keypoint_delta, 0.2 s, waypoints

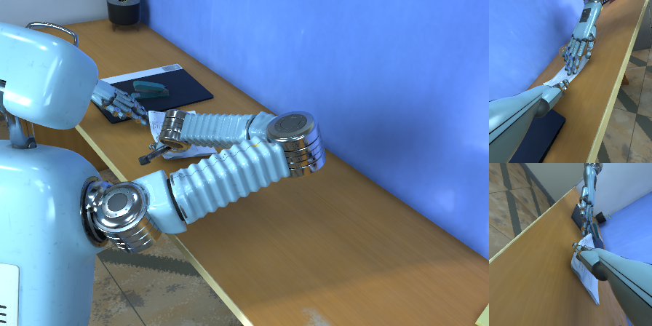R -102 753 1009, 33 94 -3, -35 15 93, 54, tips 57 140 60, 29 204 87, 4 217 91, -20 206 88, -44 176 76. L -333 740 1175, -17 98 -2, -98 -17 -10, 54, tips 57 -140 60, 29 -203 90, 5 -218 91, -20 -207 87, -45 -176 76. Camera 750, 5 58 81, 100 -9 0

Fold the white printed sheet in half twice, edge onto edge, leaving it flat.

R502484501498501503500501494t500500499i501498503m500500500r500500500l499500501 L501500500495499500504501501t500500500i500498496m500500500r500500501l500500500
